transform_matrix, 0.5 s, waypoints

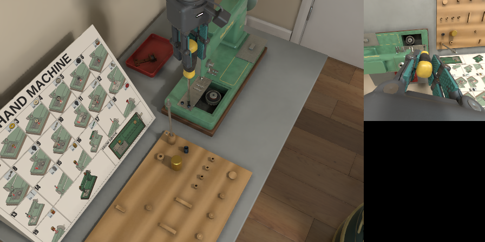R 891 33 250, 0 0 -100, 56 83 0, 28. Base. Camera 727 605 840, 17 -54 -82, -96 -29 -1
matrix: -0.826 0.564 -0.001 0.891 0.564 0.826 0.004 0.033 0.003 0.003 -1.000 0.250; gripper: 0.028
base: 0.000 0.000 0.000

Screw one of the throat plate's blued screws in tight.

matrix: -0.825 0.564 -0.002 0.891 0.564 0.825 0.004 0.034 0.004 0.002 -1.000 0.242; gripper: 0.000
